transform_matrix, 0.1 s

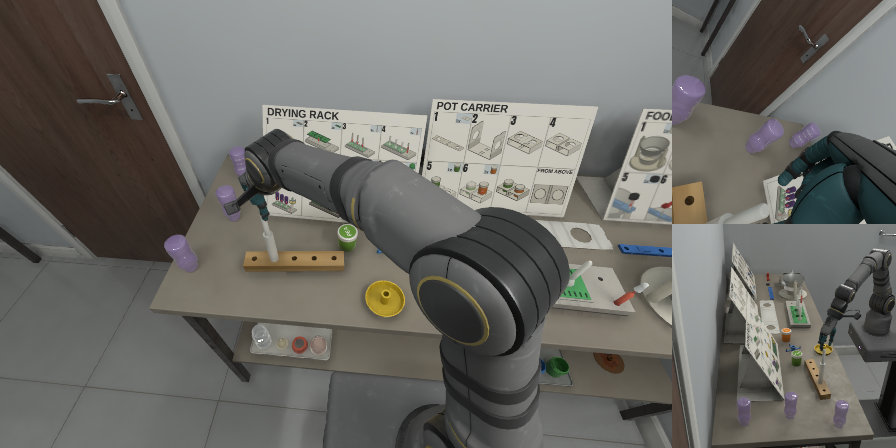R 431 361 217, 0 -1 -100, 77 64 0, 25, tips 13 13 105, 13 65 105, 5 37 62. Base. Head 5 50. Camera 16 166 679, 64 6 -77, 9 -100 0
matrix: -0.640 0.768 0.002 0.431 0.768 0.640 -0.006 0.361 -0.006 -0.002 -1.000 0.217; gripper: 0.025; thumb: 0.013 0.013 0.105; index: 0.013 0.065 0.105; middle: 0.005 0.037 0.062
base: 0.000 0.000 0.000
head: 0.087 0.873

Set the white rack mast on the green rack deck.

matrix: -0.640 0.768 0.002 0.432 0.768 0.640 -0.006 0.358 -0.006 -0.002 -1.000 0.204; gripper: 0.015; thumb: 0.013 0.023 0.104; index: 0.014 0.057 0.104
base: 0.000 0.000 0.001
head: 0.087 0.874
